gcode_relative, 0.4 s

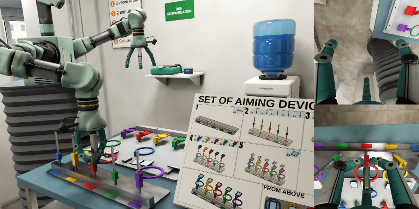R 290 -593 88, -2 -3 -100, -34 94 -2, 14, tips 0 -16 146, 13 8 146, -12 7 146. L 448 64 307, 0 0 -100, 0 -100 0, 142, tips 0 82 147, 71 -41 147, -71 -41 147. Base. Camera 455 -1375 407, 4 98 -21, 100 -6 -6

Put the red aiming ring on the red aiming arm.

T1 G91 G1 X0.0 Y0.0 Z0.0 A0.0 B0.0 C0.0 S21.2
T1 M100 (thumb) 0.0 -10.1 3.2
T1 M100 (index) 11.0 8.5 4.3
T1 M100 (middle) -8.8 6.3 3.2
